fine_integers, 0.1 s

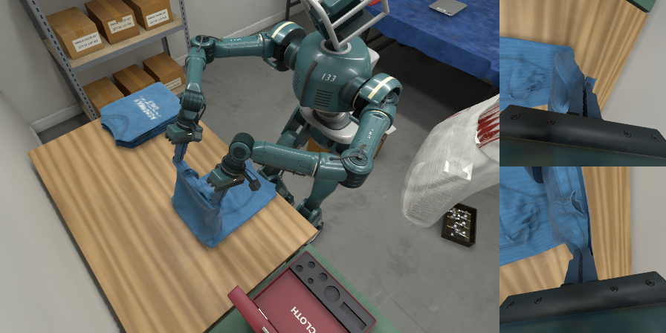R 624 -117 1047, 45 6 -89, 89 0 45, 4. L 625 98 1046, 45 -5 -89, 89 0 45, 3. Base. Camera 875 541 1871, -39 -46 -80, -76 65 0
62369,-11683,104653,19700,19902,5343,351,62541,9833,104559,19465,19318,4172,331,0,0,0

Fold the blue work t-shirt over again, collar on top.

62085,-11703,105352,19685,19890,5346,125,62257,9811,105359,19457,19314,4196,149,-12,0,0
